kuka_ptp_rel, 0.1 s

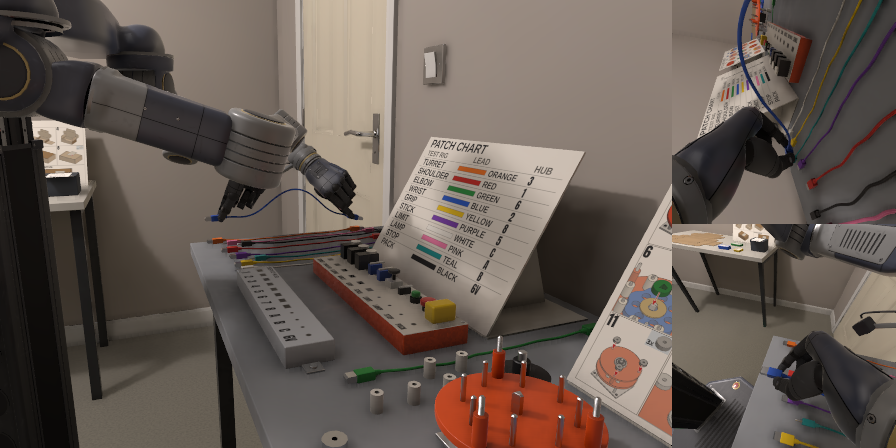R joints -10 72 -85 75 111 -67 -19, 234 194 96, -48 -16 -86, -27 96 -3, 2, tips 15 34 125, 16 57 126, 7 45 63, -10 43 56, -22 42 51. L joints 87 64 -95 105 80 -40 -75, 505 292 78, 62 17 -77, -30 95 -3, 3, tips 15 -33 124, 16 -57 126, 6 -45 62, -10 -42 56, -22 -42 51. Torso joints 517. Base. Camera 474 -865 316, 0 98 -22, 100 0 0

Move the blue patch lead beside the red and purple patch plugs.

R: PTP_REL {A1 -1.49, A2 -1.52, A3 -0.20, A4 -2.25, A5 -0.16, A6 -0.08, A7 -2.11}
R: GRIP(0.0)
L: PTP_REL {A1 1.62, A2 -2.37, A3 -1.58, A4 -1.51, A5 0.63, A6 3.16, A7 -5.03}
L: GRIP(0.1)
